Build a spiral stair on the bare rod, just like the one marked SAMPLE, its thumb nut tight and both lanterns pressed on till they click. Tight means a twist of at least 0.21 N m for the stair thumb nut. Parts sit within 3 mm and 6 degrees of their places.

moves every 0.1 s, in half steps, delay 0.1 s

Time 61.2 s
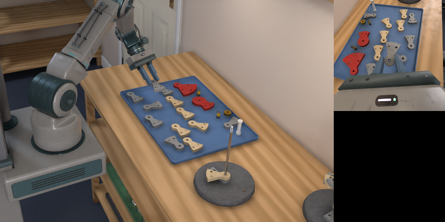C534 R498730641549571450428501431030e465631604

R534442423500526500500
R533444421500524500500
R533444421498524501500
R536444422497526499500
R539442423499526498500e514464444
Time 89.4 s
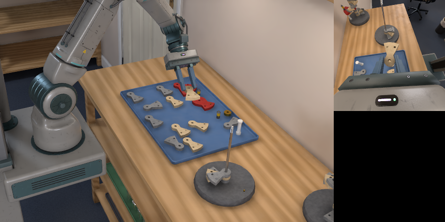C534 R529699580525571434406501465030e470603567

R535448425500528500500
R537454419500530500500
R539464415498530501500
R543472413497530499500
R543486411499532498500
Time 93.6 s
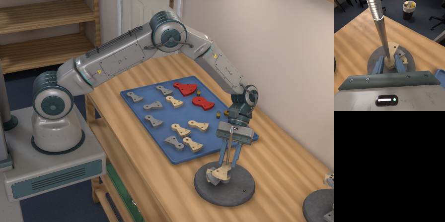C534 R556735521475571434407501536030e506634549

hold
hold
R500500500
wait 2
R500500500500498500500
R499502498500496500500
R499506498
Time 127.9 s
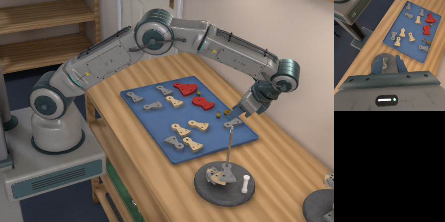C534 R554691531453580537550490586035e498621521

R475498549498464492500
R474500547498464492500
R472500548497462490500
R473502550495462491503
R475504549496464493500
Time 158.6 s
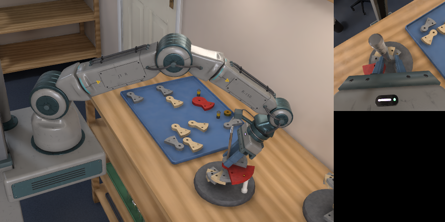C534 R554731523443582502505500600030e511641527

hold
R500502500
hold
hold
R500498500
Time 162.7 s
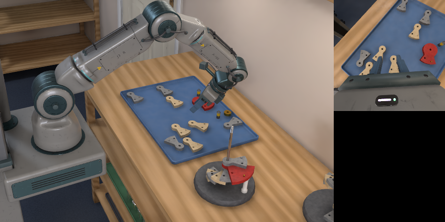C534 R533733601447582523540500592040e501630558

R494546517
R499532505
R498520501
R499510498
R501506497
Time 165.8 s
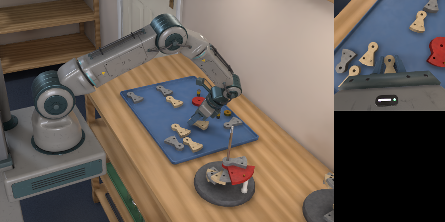C534 R532749604448582524541500591030e506641562

R509422460500488500500
R513418446498482501500
R515416441498480501500
R516416440500480500500
R515416438500482500500
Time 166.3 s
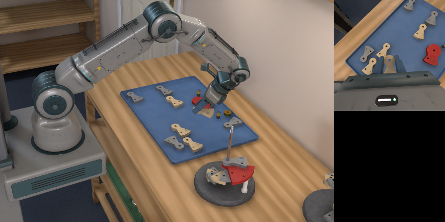C534 R535728593446582517530500595030e501629556

R515416438498482501500
R516416440498480501500
R515418441501478502500
R517422437501478502500
R519426432498478501500
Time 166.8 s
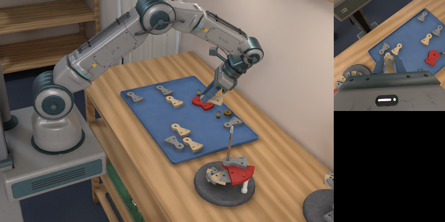C534 R539706577443582507512500599030e497620550

R519432425498476501500
R521440416500474500500
R523456408500472500500
R526470404500470500500
R528486401498468501500
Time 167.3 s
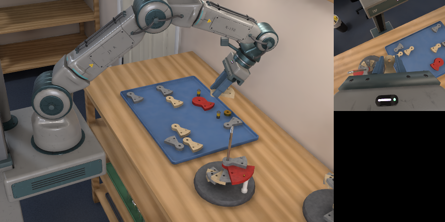C534 R545689556443582494490500599030e495617543

R529498398498466501500
R530506395500466500500
R527508399500468500500
R522520423499476498500
R515532450499484498500
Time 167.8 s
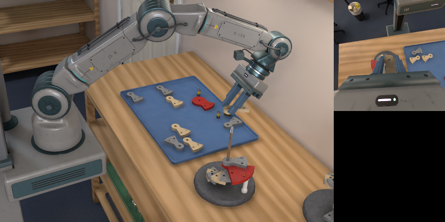C534 R552688528447582478461499592030e498620535

R508528477
R501516495
R498510501
R499508503
R501504502
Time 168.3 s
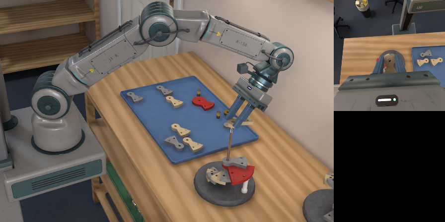C534 R554694522449582474454500589030e500622534

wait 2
R500500500
hold
R500502500
R498504501
R499506503
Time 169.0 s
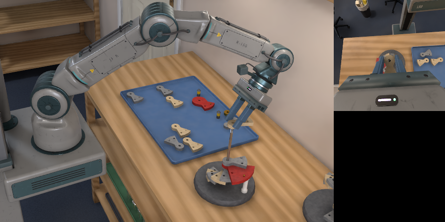C534 R555694522449582474454500589030e500622534

R501508502
R501514502
R500518500
R498524501
R498528501
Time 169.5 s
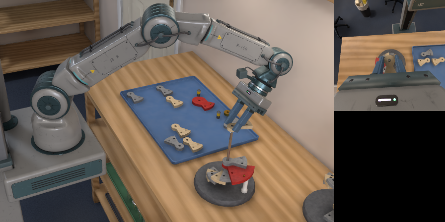C534 R555698522449582474454500589030e501623534

R500534500
R500542500
R499562498
R499576498
R497554499
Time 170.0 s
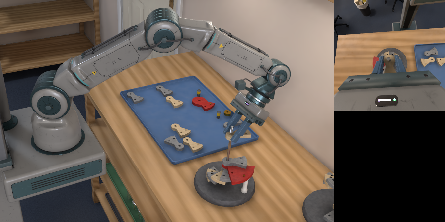C534 R555709522449582473454500589030e503626534

R497548502
R498552501
R497550499
R497540499
R499528498
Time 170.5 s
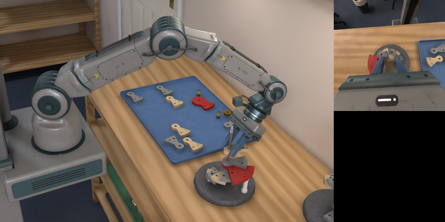C534 R555722522449582474454500589030e506632534

R499518498
R499512498e503508494
R500506500
hold
R500500500
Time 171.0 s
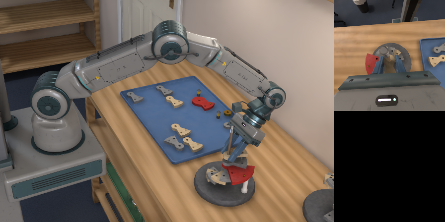C534 R555726522449582474454500589030e508635533

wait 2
R500502500
hold
R500504500
R501506502
R501508502
R500508500
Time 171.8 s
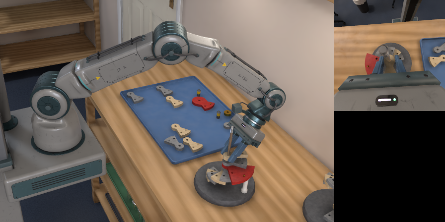C534 R555727522449582474454500589030e508635533

hold
R500502500
hold
hold
hold
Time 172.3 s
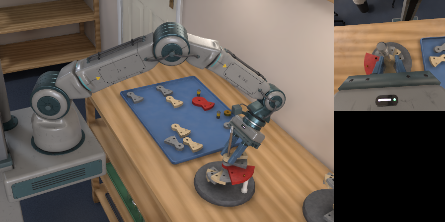C534 R555728522449582474454500589030e508636533

hold
R500502500
hold
R499502503
hold
hold
R500502500500500500515
R500502500500500500512
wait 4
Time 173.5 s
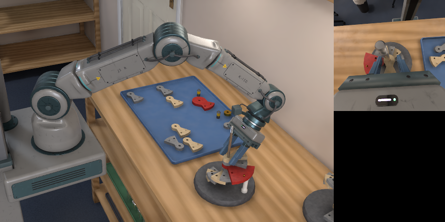C534 R555728522449582474454500589042e509636534

R500496500
R498490501
R498486501
R498488501
R500492500
R500494500
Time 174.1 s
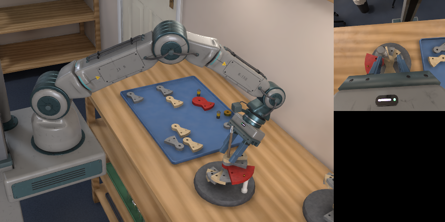C534 R554726522449582474454500589042e508635534

R500494500
hold
R501498497
hold
hold
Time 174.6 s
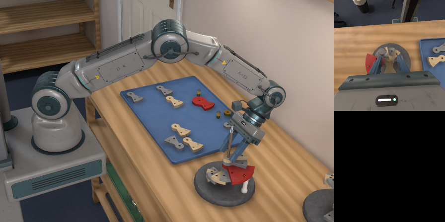C534 R555725522449582474454500589042e508634534

hold
R504474502
R507444505
R509416508
R509402511
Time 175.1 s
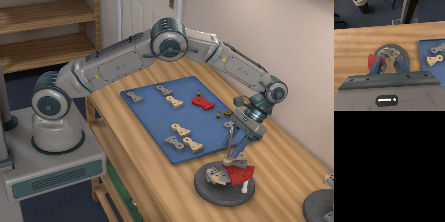C534 R556719522449582474454500589042e506632534

R511396512
R512400514500504500500
R510426522500516500500
R505456534500530500503
R504482539498536501500
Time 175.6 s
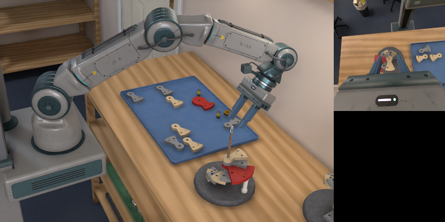C534 R558694526449583476458500591042e503627535

R502496540500538500496
R500504539500538500500
R500502539500538500500
R501502541500536500500
R502502540502536499500
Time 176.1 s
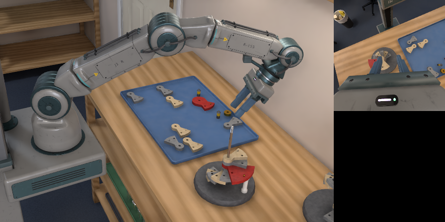C534 R559692537444583494492501600041e505630536

R503502537502538499500
R503502537500538500503
R501504538499538498500
R501506541501536497496
R501506538502536499500
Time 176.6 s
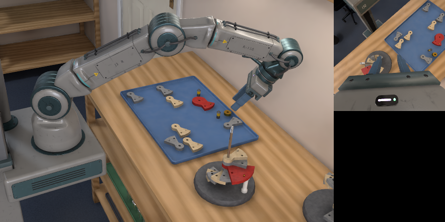C534 R559693548446583514526501597044e505630536

R504506539502538499500
R507508540502538499500
R504510539502536499500
R504514539502536499500
R504516539503538501500
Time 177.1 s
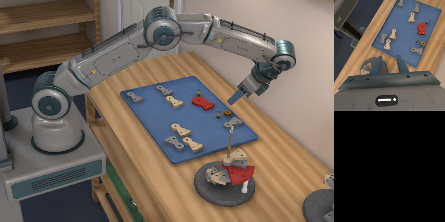C534 R560695559454583532557500582040e502625536

R504516539503538501500
R503518537503538501500
R504522539503536498500
R504526539503536498503
R506528538504536500500
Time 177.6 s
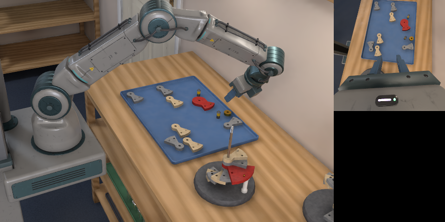C534 R561700570468582547582499558040e498621537

R507530537504538500496
R507532537504538500500e492488498
R506532538504536500500
R507536537506536499500
R509538536507536500500
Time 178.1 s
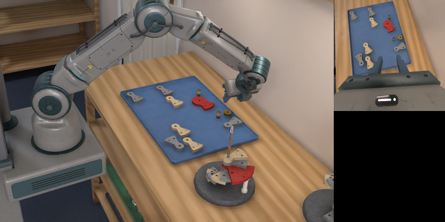C534 R563708580486580559596497527039e496617538

R508538534507536500500
R508538534506536499500
R506538535506538499500
R506540535505538501500
R506540535505536501500
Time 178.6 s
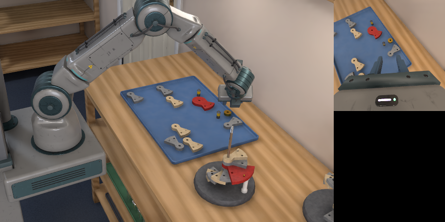C534 R565719590507576564600497493039e496617540

R506540535506536499500
R506540535506536499500
R508540534506536499500
R507540533506536499500
R504542528505534501500
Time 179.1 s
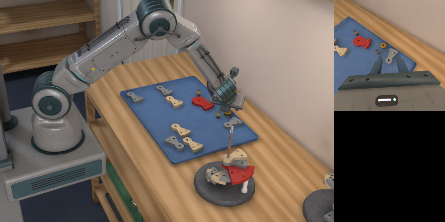C534 R567730600529572563591498460039e498621539

R504544519503524501500
R502546512502514499500
R503536505502508499500
R503522501
R500512500
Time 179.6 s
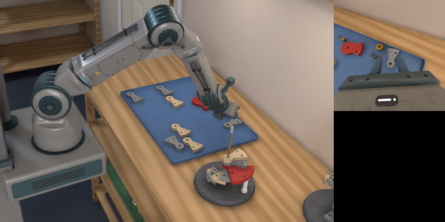C534 R568741605540571558582500443039e503627542

R500508500
R500504500
R500502500
hold
hold
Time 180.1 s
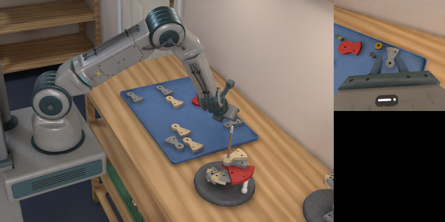C534 R568743605541571558582500442039e504629543

hold
R500516500
R500532500500498500500
R500536500
R502530499
R500522500
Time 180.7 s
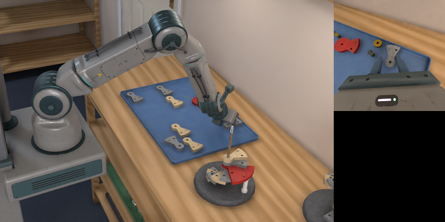C534 R568749605540571558582500443039e506633544

R501516502
R500508500
hold
hold
R500500500500500500482
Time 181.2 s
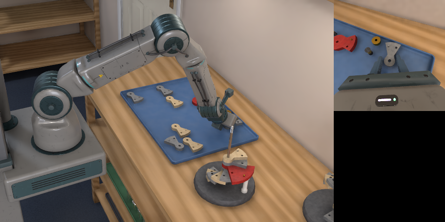C534 R569752605540571558582500443039e507635546

hold
hold
hold
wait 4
R500484500
R499466498
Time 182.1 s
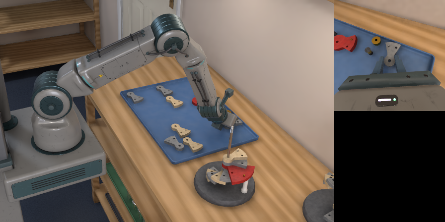C534 R568752605540571558582500443030e507635546

R497442490500498500500
R495426480500496500500
R494418462500496500500
R493418451501494502500
R492418445501494502500
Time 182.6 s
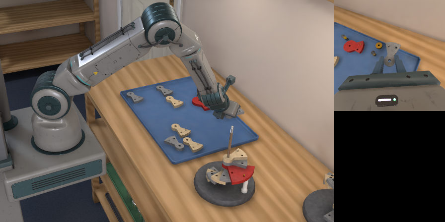C534 R567734599539571559584500445030e501624537

R492420442500494500500
R492420445500492500500
R493420444500492500500
R492420442500494500500
R491418440500494500500
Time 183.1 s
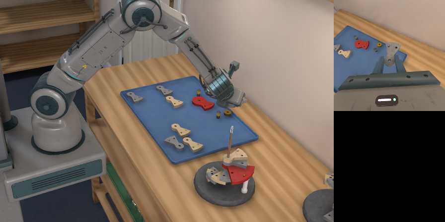C534 R565713584535571561587500450030e488609530

R491420436501492502500
R492426433501492502500
R490432427500492500500
R489438421500492500500
R487452413500490500500
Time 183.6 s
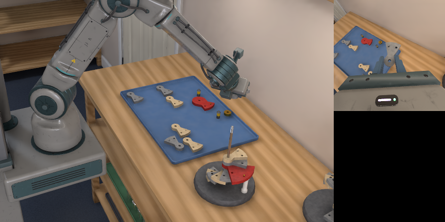C534 R562693566531571563590500456030e475599527

R487468406500488500500
R488484403500488500500
R486498404501490502500
R487504401500490500500
R488508403500490500500
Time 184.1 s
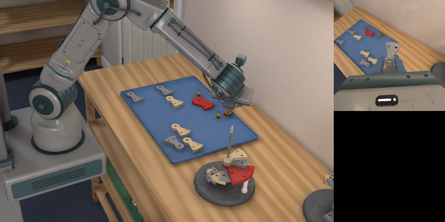C534 R559687540524571566594500465030e472599519

R488518426500492500500
R490528455500494500500
R495526482
R497518495
R498512501
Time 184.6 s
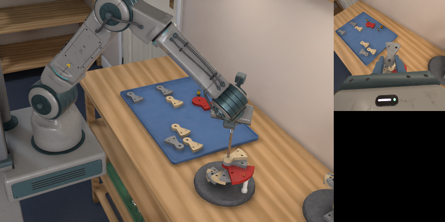C534 R556692526521571568596500470030e476602512

R498510501
hold
R500502500
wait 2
R502502499
R501504497
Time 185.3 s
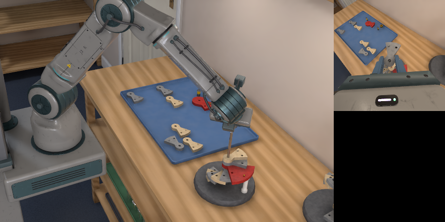C534 R556694526521571567595500470030e476603511

R502506499
R500508500
R500510500
R500514500
R500520500
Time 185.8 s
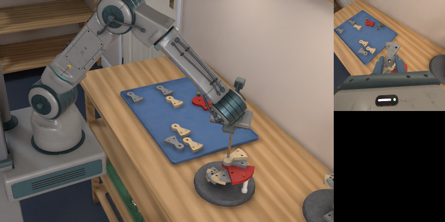C534 R556696526521571567595500470030e477604511

R498528501
R498534501
R499538498
R499556498
R500570500
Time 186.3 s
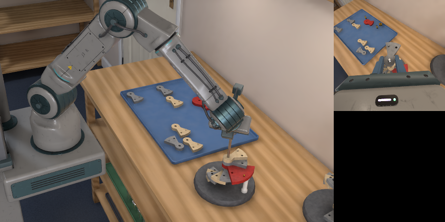C534 R556701526522570568595499470031e480606509

R501554502
R498544501
R500550500
R498548501
R498534501
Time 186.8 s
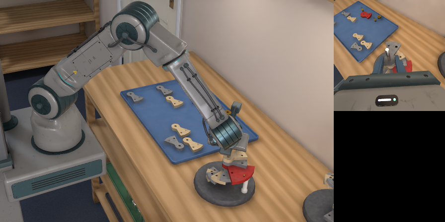C534 R556717526521571567595500470030e486613506

R498522501
R499512503
R499506503
R499504503
hold
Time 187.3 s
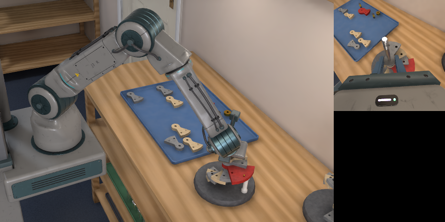C534 R556722526521571567595500470030e489615505

hold
hold
R501504502
hold
R501506502
R501508502
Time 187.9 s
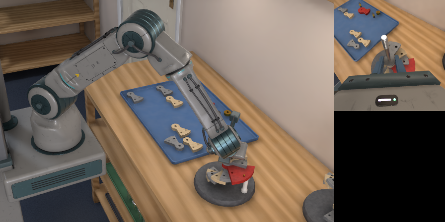C534 R556723526521571567595500470030e489616505

R501510502
R501508502
R501506502
R501506502
R501508502
hold
